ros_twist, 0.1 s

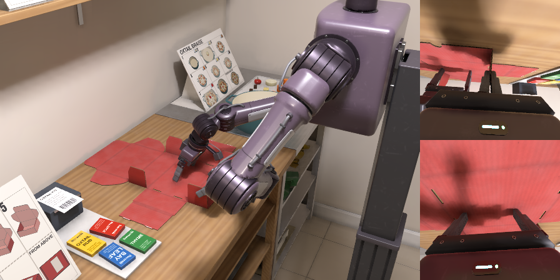R 552 -20 18, 38 0 -93, 0 100 0, 105. L 411 115 56, 74 1 -68, -1 100 0, 3. Base. Camera -135 1123 885, 40 -78 -49, -88 -47 2

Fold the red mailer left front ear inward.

right_twist: {linear: {x: 0.000, y: 0.000, z: 0.000}, angular: {x: 0.00, y: 0.00, z: 0.00}}
right_gripper: {position: 0.105}
left_twist: {linear: {x: 0.017, y: -0.006, z: 0.010}, angular: {x: 0.00, y: 0.28, z: 0.00}}
left_gripper: {position: 0.000}
cmd_vel: {linear: {x: 0.000, y: 0.000}, angular: {z: 0.00}}
